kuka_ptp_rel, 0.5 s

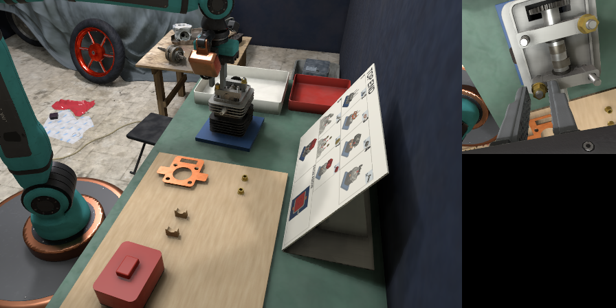R joints -5 -6 106 0 79 120, 596 45 958, 1 0 -100, 90 -43 1, 21. Camera 543 -861 1442, 8 77 -63, 100 -10 0

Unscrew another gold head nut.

PTP_REL {A1 0.06, A2 0.14, A3 -0.13, A4 0.27, A5 0.34, A6 5.05}
GRIP(2.5)
